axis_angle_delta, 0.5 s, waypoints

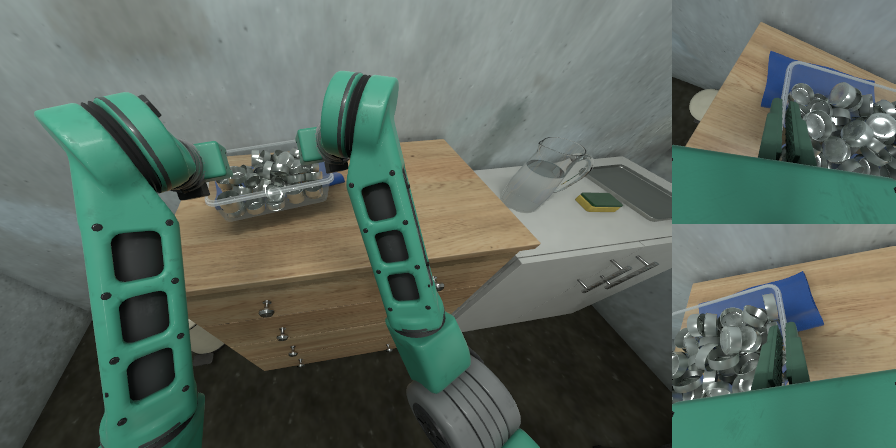R 689 -116 276, 78 2 -63, 1 -100 -1, 7. L 686 103 277, 78 0 -63, 1 -100 1, 7. Base. Head -17 49. Camera 275 -23 535, 63 -19 -75, -29 -96 0

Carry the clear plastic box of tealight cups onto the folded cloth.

right position: 9.5 -1.0 -1.0; rotation: -0.59 -0.15 0.79 1.4; gripper: 0.0
left position: 9.1 -1.2 -1.1; rotation: 0.22 -0.40 0.89 1.2; gripper: 0.0
